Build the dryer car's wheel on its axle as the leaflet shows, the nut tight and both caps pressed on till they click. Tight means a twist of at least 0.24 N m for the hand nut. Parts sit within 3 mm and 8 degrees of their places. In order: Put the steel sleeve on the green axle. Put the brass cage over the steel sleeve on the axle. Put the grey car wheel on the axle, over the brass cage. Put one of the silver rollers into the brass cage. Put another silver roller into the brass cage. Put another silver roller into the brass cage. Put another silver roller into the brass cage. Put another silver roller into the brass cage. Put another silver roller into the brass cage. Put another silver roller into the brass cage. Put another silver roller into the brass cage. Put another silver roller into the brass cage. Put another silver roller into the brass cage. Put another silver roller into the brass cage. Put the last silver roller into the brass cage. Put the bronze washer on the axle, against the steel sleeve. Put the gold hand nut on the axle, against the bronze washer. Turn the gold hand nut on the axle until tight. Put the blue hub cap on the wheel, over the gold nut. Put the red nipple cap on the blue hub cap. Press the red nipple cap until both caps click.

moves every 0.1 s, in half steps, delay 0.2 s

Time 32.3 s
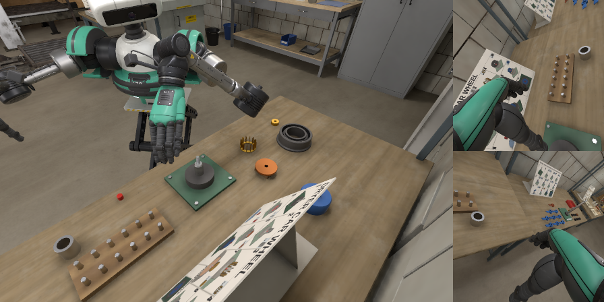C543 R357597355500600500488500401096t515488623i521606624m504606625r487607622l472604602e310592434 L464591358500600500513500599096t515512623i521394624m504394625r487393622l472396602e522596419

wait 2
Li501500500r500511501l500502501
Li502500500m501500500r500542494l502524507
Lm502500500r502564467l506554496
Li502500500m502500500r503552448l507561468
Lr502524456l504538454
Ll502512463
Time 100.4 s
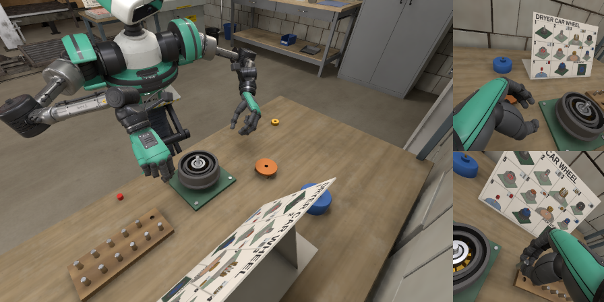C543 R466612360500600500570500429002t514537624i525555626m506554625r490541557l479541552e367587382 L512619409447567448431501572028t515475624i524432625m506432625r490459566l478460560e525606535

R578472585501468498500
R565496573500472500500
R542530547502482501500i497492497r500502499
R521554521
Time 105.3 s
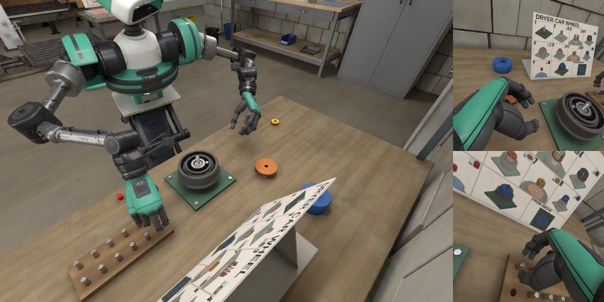C543 R455637330500600500548500412028t515526624i524568626m506568625r490540566l479539559e364596384 L512619409447567448431500572028t515475624i524432625m506432625r490459566l478460560e525606535

hold
R499500502
hold
hold
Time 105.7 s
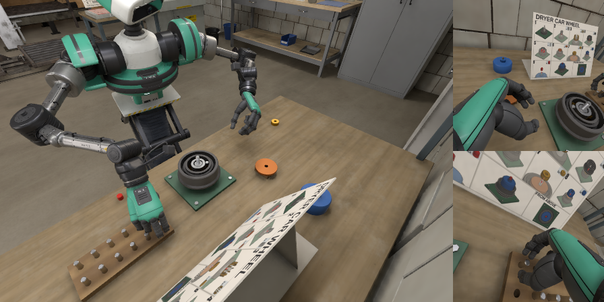C543 R455641330500600500548499412028t515526624i524568626m506568625r490540566l479539559e364597384 L512619409447567448431501572028t515475624i524432625m506432625r490459566l478460560e525606535

hold
R500498500t500505500i500494500m500495500
hold
Rt500505500i500494500m500495500
Rt500504500i500494500m500495500
Rt500504500i500494500m500495500
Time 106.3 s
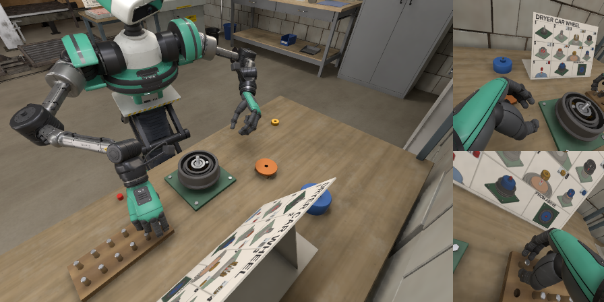C543 R455641330500600500548500412019t515530624i524563626m506564625r490540566l479539559e364597384 L512619409447567448431500572028t515475624i524432625m506432625r490459566l478460560e525606535

Rt500504500i500494500m500495500
Rt500504500i500493500m500495500
Rt500505500i500493500m500495500
Rt500505500m500494500
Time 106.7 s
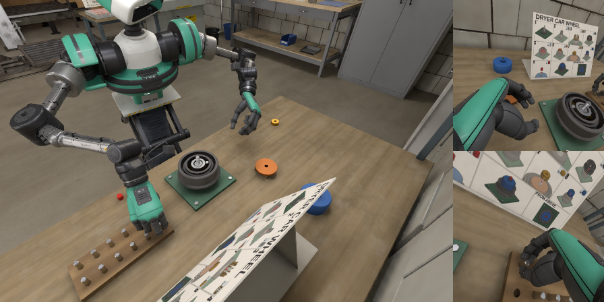C543 R455641330500600500548500412007t515535624i524556626m506558626r490540566l479539559e364597384 L512619409447567448431500572028t515475624i524432625m506432625r490459566l478460560e525606535

Rt500504499i499497499m500498499
Rt501509496i498496497m500496497r500501498l500500499
Rt502515494i498494497m499494496r500500497l501500497
Rt502513495i499495497m499495497
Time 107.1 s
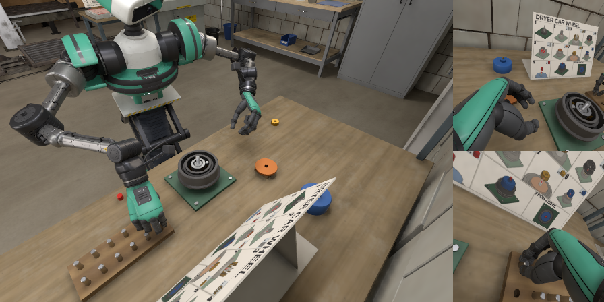C543 R455640330500600500548499412004t515535625i524552626m507556626r490540566l479539559e364597384 L512619409447567448431501572028t515475624i524432625m506432625r490459566l478460560e525606535

Rt501512496i499494498m499494497r500500497
R500490500i498494498m500493497r500500497l500500498
R501474498l500500498
R501450498t501512497r500500497l500500498e504476495
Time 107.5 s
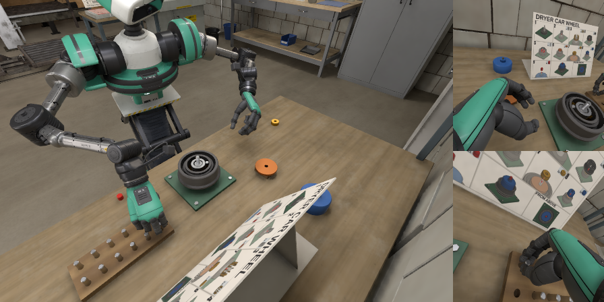C543 R455640330500600500548500412001t515537624i524552626m506556625r490540562l479539556e364597384 L512619409447567448431500572028t515475624i524432625m506432625r490459566l478460560e525606535

R500428500t501512496l500501498e504466493
R507420519500496500500m500492496r500501497l500501498
R521424546500488500500i498493497l500501498
R539436575502478501500t501513496l500501498
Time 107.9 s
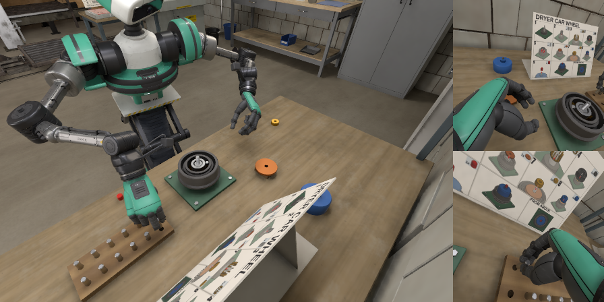C543 R456628331501600500549499413001t515538624i524552626m506556626r491540559l479540553e364592383 L512619409447567448431501572028t515475624i524432625m506432625r490459566l478460560e525606535

R553450598500472500500r499501498
R558460610500470500500
R558462615500468500500e528486498
R558460615502468501500i498494498r500502499l500501499
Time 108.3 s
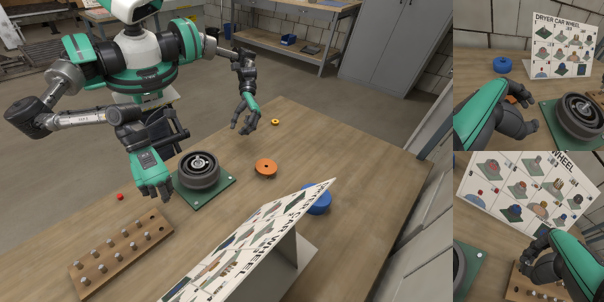C543 R465617349501600499563499423002t515537624i524552625m507556625r490541556l478541551e367589383 L512619409447567448431500572028t515475624i524432625m506432625r490459566l478460560e525606535

R561462613501468503500
R561468607502468501500
R557478598500468500500
R542502578500476500500
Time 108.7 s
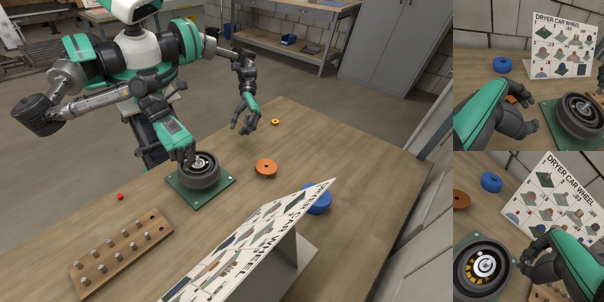C543 R477610371500600500579500439002t515538624i524552626m507556626r490543556l478542550e376587383 L512619409447567448431501572028t515475624i524432625m506432625r490459566l478460560e525606535

R526532550500486500500e518510503
R511550524
R505548506
R500532500
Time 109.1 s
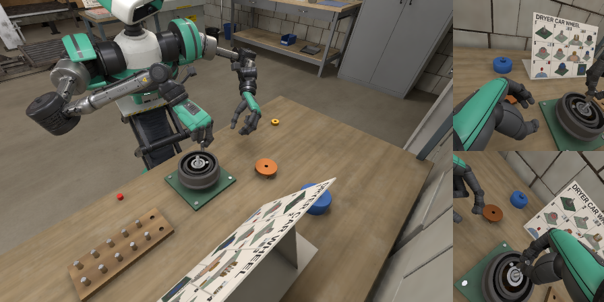C543 R484614383500600499586500448002t515538624i524552626m507556626r490543556l478542550e381588384 L512619409447567448431500572028t515475624i524432625m506432625r490459566l478460560e525606535

hold
hold
hold
hold
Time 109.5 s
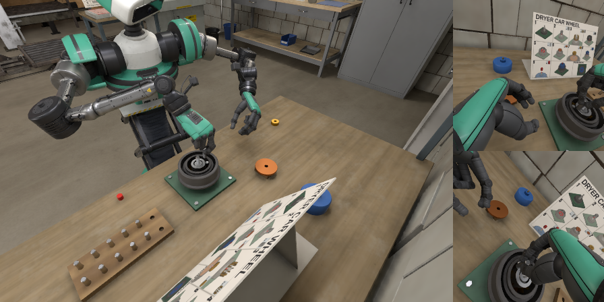C543 R484619383500600500586500448002t515538624i524552626m507556626r490543556l478542550e380590384 L512619409447567448431501572028t515475624i524432625m506432625r490459566l478460560e525606535

R500502500
R500504500
R500506500
R498504499
R498506499
